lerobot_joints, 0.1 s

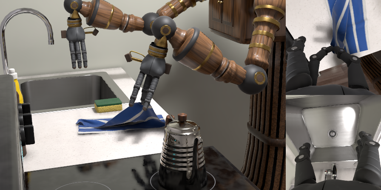R joints 52 0 61 0 -112 -90, 699 -236 130, 0 0 -100, 0 100 0, 126, tips 0 -75 145, 23 74 147, 0 74 147, -23 74 147. L joints 19 21 110 26 -111 70, 560 318 112, 27 -6 -96, -48 -87 -8, 0, tips 0 9 145, 23 -78 145, 0 -6 148, -23 -89 140. Torso joints 857. Camera 938 1718 570, -25 -92 -29, -96 26 -3
{"right_j1.pos": 51.7, "right_j2.pos": 0.0, "right_j3.pos": 60.7, "right_j4.pos": 0.0, "right_j5.pos": -112.5, "right_j6.pos": -90.0, "right_grip.pos": 100, "right_thumb_x.pos": 0.0, "right_thumb_y.pos": -75.3, "right_thumb_z.pos": 145.1, "right_index_x.pos": 23.0, "right_index_y.pos": 73.6, "right_index_z.pos": 146.7, "right_middle_x.pos": 0.0, "right_middle_y.pos": 73.6, "right_middle_z.pos": 146.7, "right_ring_x.pos": -23.0, "right_ring_y.pos": 73.6, "right_ring_z.pos": 146.7, "left_j1.pos": 18.8, "left_j2.pos": 20.6, "left_j3.pos": 109.8, "left_j4.pos": 26.0, "left_j5.pos": -110.8, "left_j6.pos": 69.8, "left_grip.pos": 0, "left_thumb_x.pos": 0.0, "left_thumb_y.pos": 9.0, "left_thumb_z.pos": 145.4, "left_index_x.pos": 23.0, "left_index_y.pos": -78.0, "left_index_z.pos": 145.3, "left_middle_x.pos": 0.0, "left_middle_y.pos": -6.3, "left_middle_z.pos": 147.8, "left_ring_x.pos": -23.0, "left_ring_y.pos": -88.6, "left_ring_z.pos": 140.3, "t1.pos": 857.0}

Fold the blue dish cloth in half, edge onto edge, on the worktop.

{"right_j1.pos": 51.6, "right_j2.pos": 0.0, "right_j3.pos": 61.1, "right_j4.pos": 0.0, "right_j5.pos": -112.6, "right_j6.pos": -90.0, "right_grip.pos": 100, "right_thumb_x.pos": 0.0, "right_thumb_y.pos": -75.3, "right_thumb_z.pos": 145.1, "right_index_x.pos": 23.0, "right_index_y.pos": 73.6, "right_index_z.pos": 146.8, "right_middle_x.pos": 0.0, "right_middle_y.pos": 73.6, "right_middle_z.pos": 146.8, "right_ring_x.pos": -23.0, "right_ring_y.pos": 73.6, "right_ring_z.pos": 146.8, "left_j1.pos": 17.5, "left_j2.pos": 20.1, "left_j3.pos": 112.3, "left_j4.pos": 26.4, "left_j5.pos": -110.9, "left_j6.pos": 71.0, "left_grip.pos": 0, "left_thumb_x.pos": 0.0, "left_thumb_y.pos": -3.4, "left_thumb_z.pos": 139.8, "left_index_x.pos": 23.0, "left_index_y.pos": -77.9, "left_index_z.pos": 145.4, "left_middle_x.pos": 0.0, "left_middle_y.pos": 13.6, "left_middle_z.pos": 137.8, "left_ring_x.pos": -23.0, "left_ring_y.pos": -88.8, "left_ring_z.pos": 140.3, "t1.pos": 857.0}
